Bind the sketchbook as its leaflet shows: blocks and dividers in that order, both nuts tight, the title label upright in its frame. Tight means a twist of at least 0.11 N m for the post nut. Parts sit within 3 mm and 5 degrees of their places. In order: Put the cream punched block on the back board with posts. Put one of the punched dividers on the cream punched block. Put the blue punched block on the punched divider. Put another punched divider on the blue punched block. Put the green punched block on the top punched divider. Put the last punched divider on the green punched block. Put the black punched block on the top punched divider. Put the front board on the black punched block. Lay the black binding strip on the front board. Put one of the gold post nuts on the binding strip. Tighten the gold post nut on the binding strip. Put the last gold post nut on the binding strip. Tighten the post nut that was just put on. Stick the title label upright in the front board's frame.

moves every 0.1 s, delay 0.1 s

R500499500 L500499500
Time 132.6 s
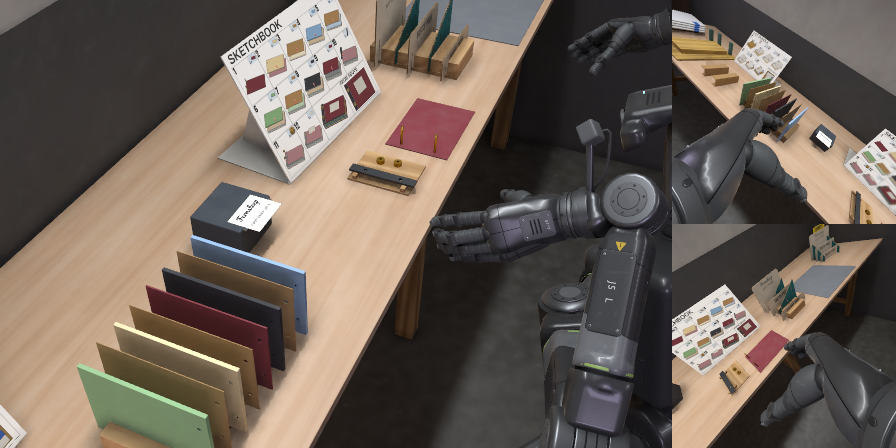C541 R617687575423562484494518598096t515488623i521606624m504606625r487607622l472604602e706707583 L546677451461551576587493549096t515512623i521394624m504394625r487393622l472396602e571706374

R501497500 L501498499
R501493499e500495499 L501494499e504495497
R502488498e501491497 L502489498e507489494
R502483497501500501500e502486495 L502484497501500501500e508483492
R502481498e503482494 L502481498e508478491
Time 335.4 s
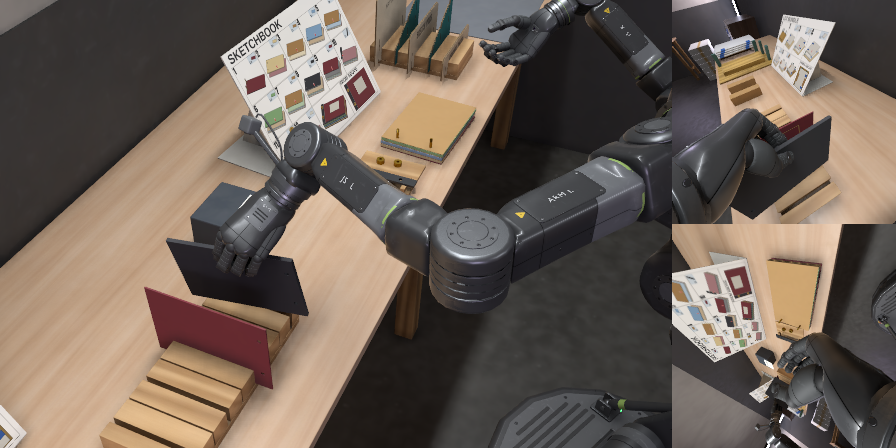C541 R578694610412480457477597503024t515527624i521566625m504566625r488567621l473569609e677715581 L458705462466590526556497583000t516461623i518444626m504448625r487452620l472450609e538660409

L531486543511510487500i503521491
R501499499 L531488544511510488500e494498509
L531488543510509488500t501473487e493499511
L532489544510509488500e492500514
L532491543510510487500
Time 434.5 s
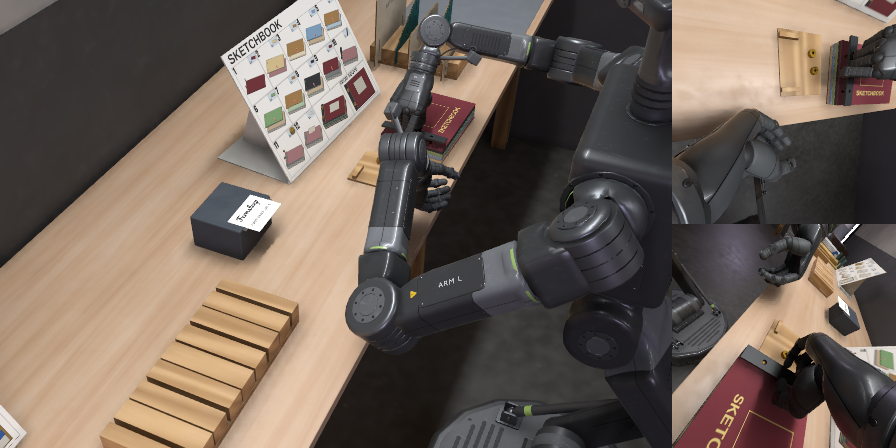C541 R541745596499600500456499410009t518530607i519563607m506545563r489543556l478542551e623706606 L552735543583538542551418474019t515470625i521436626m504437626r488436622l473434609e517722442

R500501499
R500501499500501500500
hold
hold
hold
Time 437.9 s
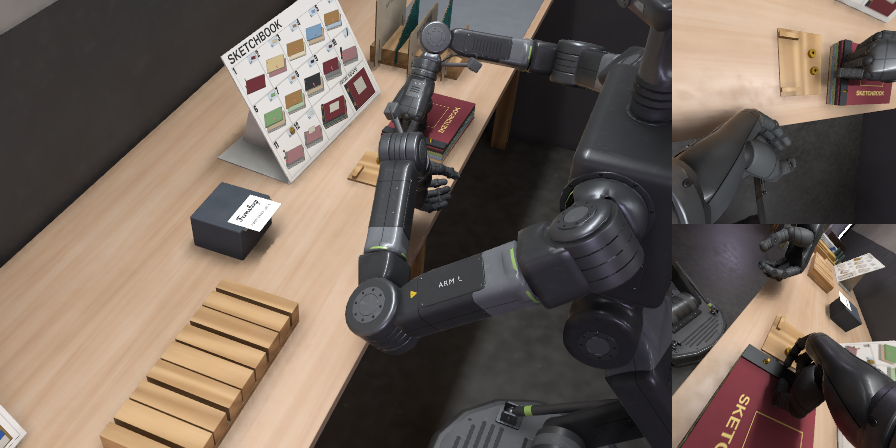C541 R541749596499600499453499412010t517530606i518564607m506545563r489543556l478542551e624707605 L552735543583538542551418474019t515470625i521436626m504437626r488436622l473434609e517722442

Rt499495501i499505500m500499502r500499501l500499501
Rt500495500i499505500m500499505r500499502
Rt500495500i499503500m500500506r501498506l501498505
Rm500500506r501499504l501499504
R501498499m500499507r500499508l501499507
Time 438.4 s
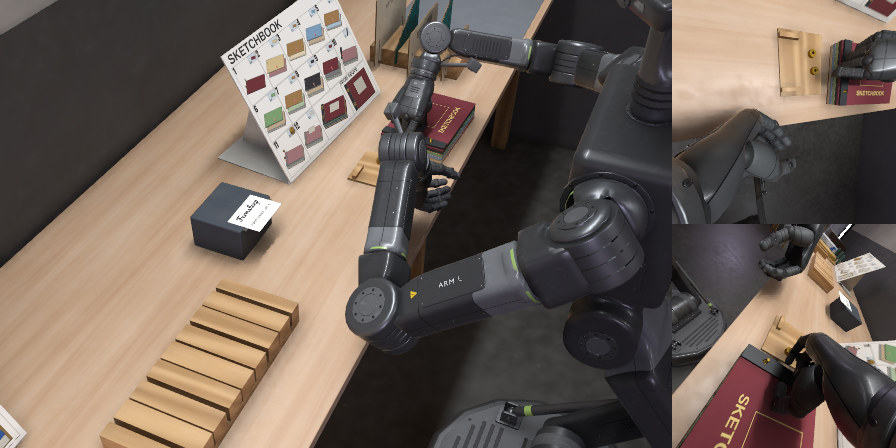C541 R541749596499600499453499412019t517523606i517570607m506545568r490541560l478540554e624707605 L552735543583538542551418474019t515470625i521436626m504437626r488436622l473434609e517722442

R500491498t500503500i500497500m500499504r500499505l500500504
R498484497t500506499i501495499m500500499r500500501l501500500
R492477494501499500500t500509498i501493498m500500497r500500497
R485475490t500500501i500501501m500500502r500500501l500500501
R477482485500497500500t500497501r500500502l500500502e474495498
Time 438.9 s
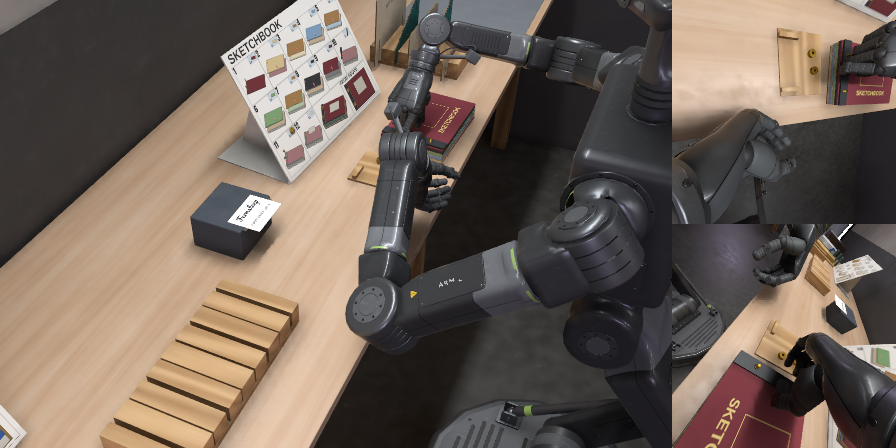C541 R539743595499600500453499412009t517530605i518564606m506544571r490540563l479539557e623706606 L553735543583538542551418474019t515470625i521436626m504437626r488436622l473434609e517722442

R471494482500496500500i499504501r500500502
R470504482500497500500r500500501l500500501
R472509482500497500500
R478509486501498500500
R486507490501499500500
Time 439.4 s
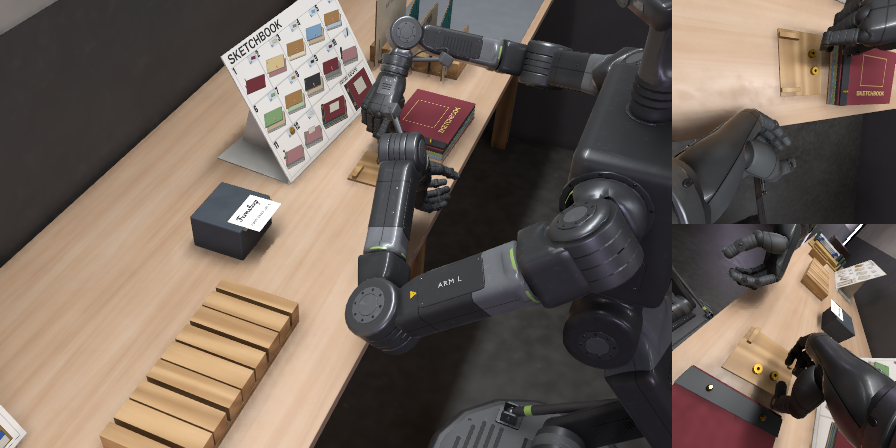C541 R525742588500600499458499409015t517526606i517568607m506544574r490540566l479539559e607706602 L552735543583538542551418474019t515470625i521436626m504437626r488436622l473434609e517722442

R493504495
R497501497
R499499498500499500500
hold
hold
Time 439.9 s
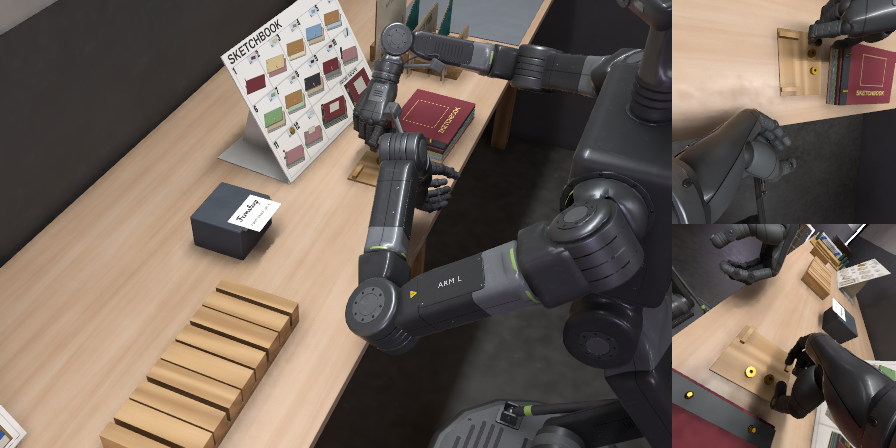C541 R521745585500600500460500409015t517526606i517568607m506544574r490540566l479539559e603707600 L553735543583538542551418474019t515470625i521436626m504437626r488436622l473434609e517722442

hold
hold
R501502499499494501500
R501506498497487501500
R501507498496483501500t500503499i500497499m500500499r500500499l500500499
R500507498497483501500t500502500i500498500m499500500r499500500l501500500
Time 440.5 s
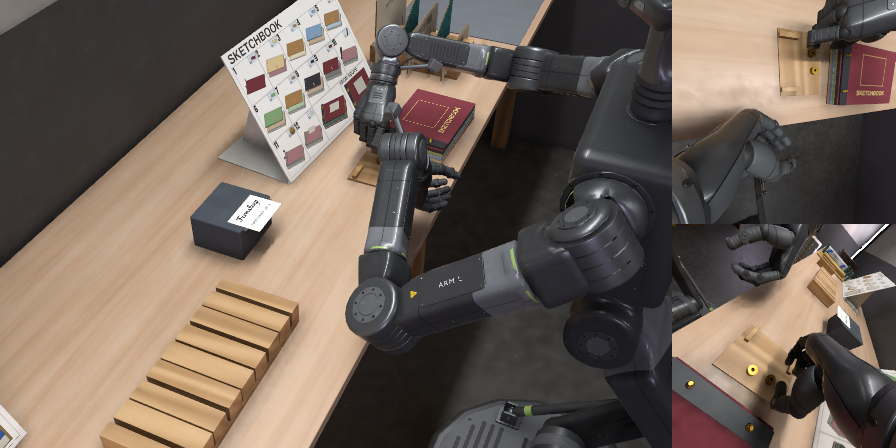C541 R521746585499600497471497404015t517526606i517568607m506544574r490540566l479539559e601707599 L553735543583538542551418474019t515470625i521436626m504437626r488436622l473434609e517722442

R500507498497484500500t500502500i500498500m500500499r500500499
R501508498497485500500t500500501i500500501m500500501r500500501l500500501
R501509498498487500500
R501511499499490501500
R500513499
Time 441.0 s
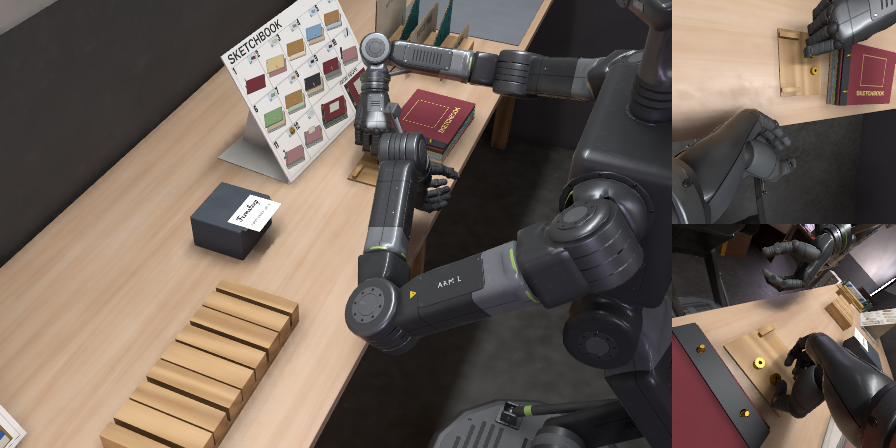C541 R521751584500600491497491400013t517527607i517567608m506543575r490540566l478539560e592707595 L552735543583538542551418474019t515470625i521436626m504437626r488436622l473434609e517722442

R501514499500498500500
R501511498
R500507498
hold
hold
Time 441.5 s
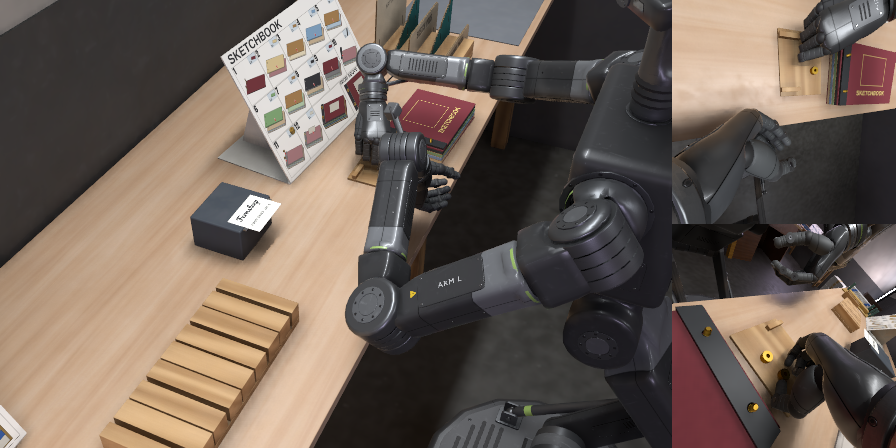C541 R521757584500600491500491400013t517527606i517567608m506543575r490540566l478539560e591709593 L553735543583538542551418474019t515470625i521436626m504437626r488436622l473434609e517722442

Rt500502501i500497500
Rt500505501i501495500
Rt500505500i501495499
Ri501494500
Ri500495500
Rt500498500i500499499m500500499
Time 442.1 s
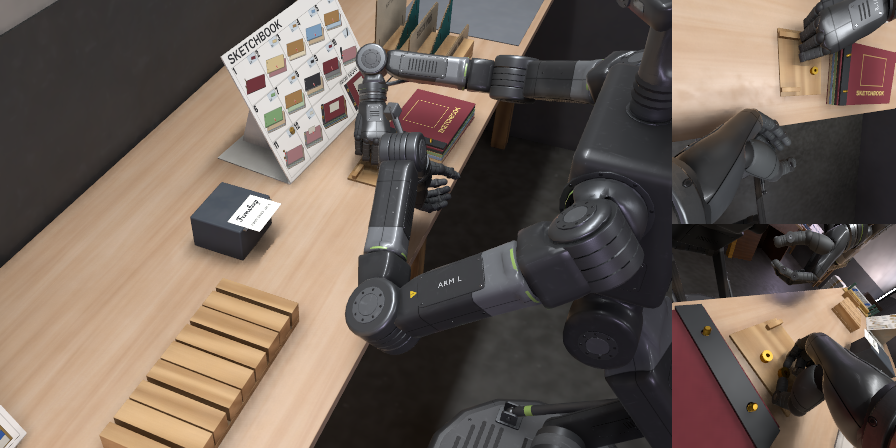C541 R521757584500600491500491400006t517532606i518562608m506543575r490540566l478539560e590709593 L552735543583538542551418474019t515470625i521436626m504437626r488436622l473434609e517722442

Rt500501499i500497497m500500498r500500498l501500498
Rt501505498i501494496m500500497r500500497
R501500499t501506498m500500497r500500497l501500497
Rt501508497i501492497m500500497r500500497
R501500499m500500497r500500497l501500497
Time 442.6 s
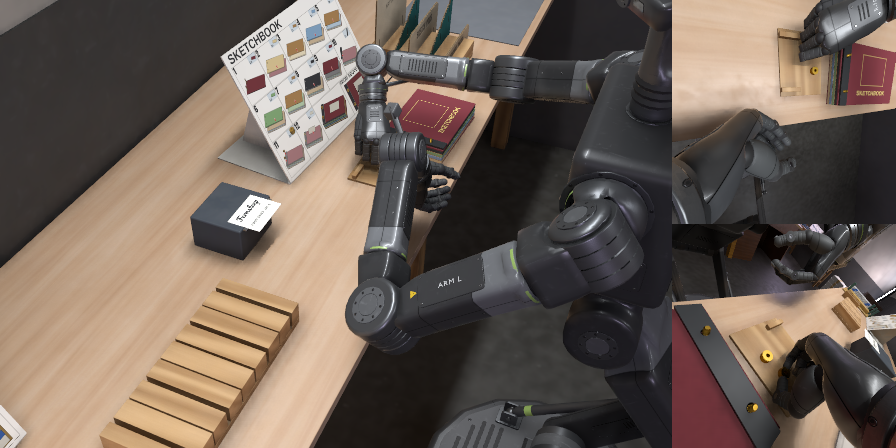C541 R521757584500600491500491400004t518532605i518560607m506544572r490540564l479539558e590709593 L552735543583538542551418474019t515470625i521436626m504437626r488436622l473434609e517722442

Rm500500497r500500497
Rm500500497r500500497l500500498
Rm500500497r500500497l500500498
hold
R501499499t501506497m500500497r500501498l500501498
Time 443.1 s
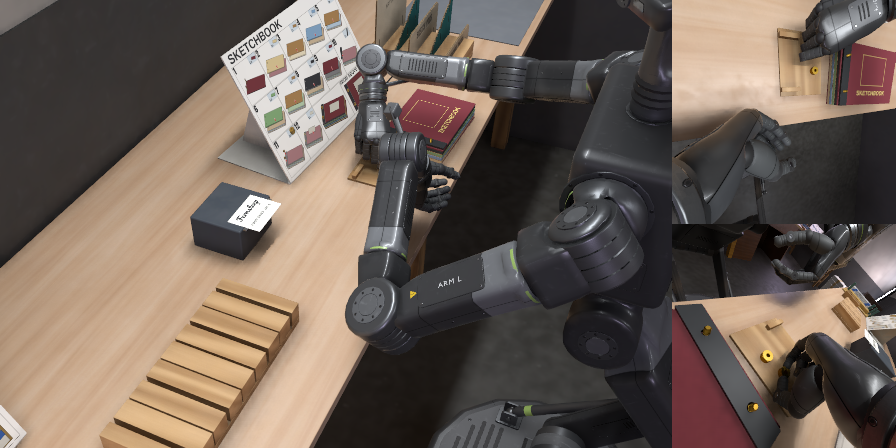C541 R521757584500600491500491400004t518533605i518560607m506544567r490540559l479539554e590709593 L552735543583538542551418474019t515470625i521436626m504437626r488436622l473434609e517722442

R501495499
R501488499
R502473500m500501498r499501499l500501499
R504461504500499500500
R509462512500494500500
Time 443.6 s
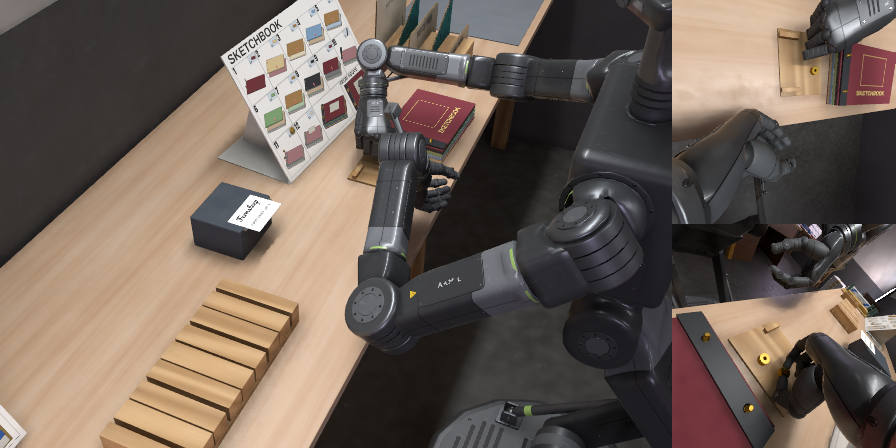C541 R521754584500600491500491400004t518533606i518560608m506544564r490541558l479540552e591708594 L552735543583538542551418474019t515470625i521436626m504437626r488436622l473434609e517722442

R514472521500488500500r500501499l500501499e496479507
R518486526500483500500e495476507
R518496527500482500500e494478504
R515505521500487500500e496485503
R510509513500493500500
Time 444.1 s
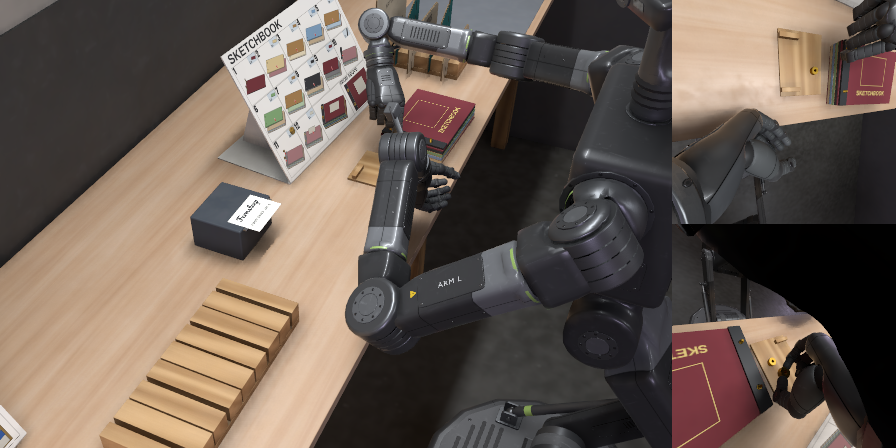C541 R528741594501600491519491402004t518533606i518560608m506545563r490542556l478542551e590697598 L552735543583538542551418474019t515470625i521436626m504437626r488436622l473434609e517722442

R505508506
R502503501
R501500499
hold
hold
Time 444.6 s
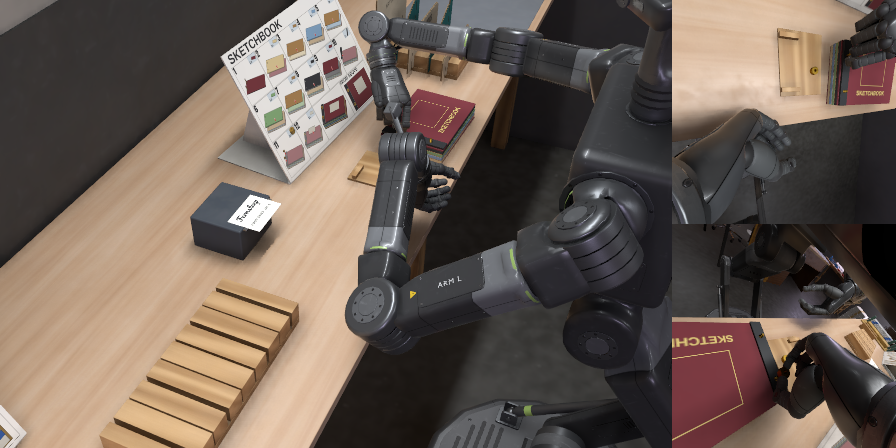C541 R531744600502600491528491404004t518533606i518560608m506545563r490542556l478542551e590696598 L552735543583538542551418474019t515470625i521436626m504437626r488436622l473434609e517722442

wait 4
R500500500
R499502501
R499503500
R500503499
R500502498
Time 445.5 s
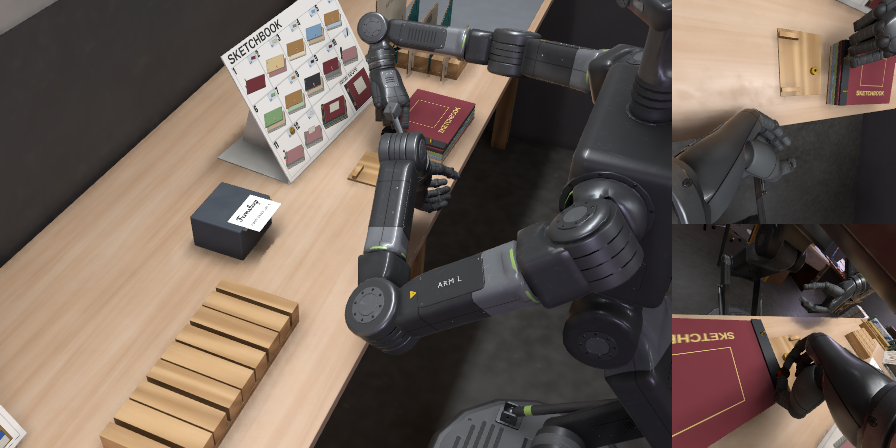C541 R531746600502600491528491404004t518533606i518560608m506545563r490542556l478542551e589696598 L552735543583538542551418474019t515470625i521436626m504437626r488436622l473434609e517722442

R501502498
R501502499
R501502499
hold
hold
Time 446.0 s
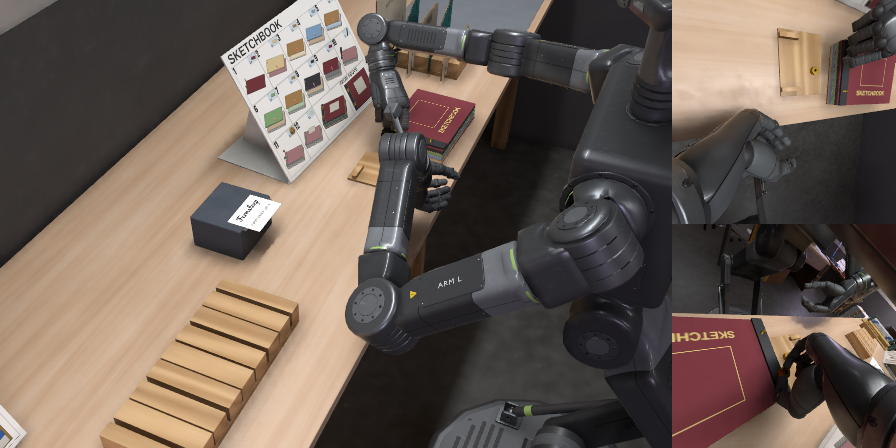C541 R531746600502600491528491404004t518533606i518560607m506545563r490542556l478542551e588696597 L552735543583538542551418474019t515470625i521436626m504437626r488436622l473434609e517722442

hold
R501498499
R501495499
hold
R501498498t499506497i502491496r500501500
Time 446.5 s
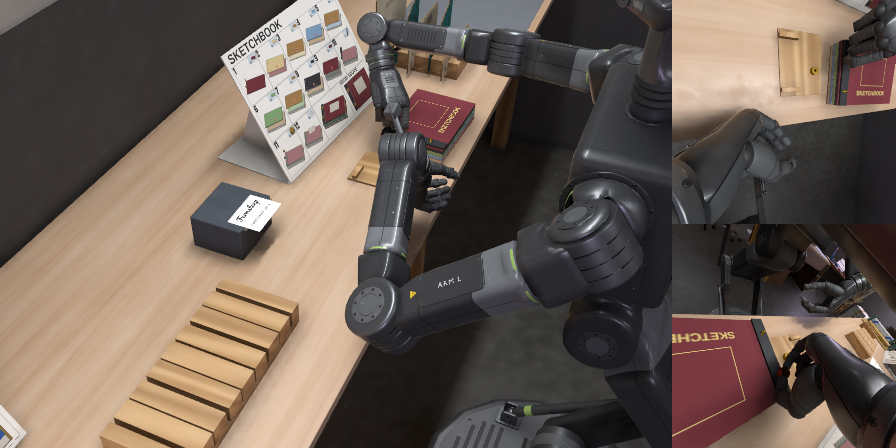C541 R531746601502600491528491404004t518533606i518560608m506545563r490542556l478542551e588696597 L552735543583538542551418474019t515470625i521436626m504437626r488436622l473434609e517722442

R501501498
R501502499
R501502499
R501502498
R501501498
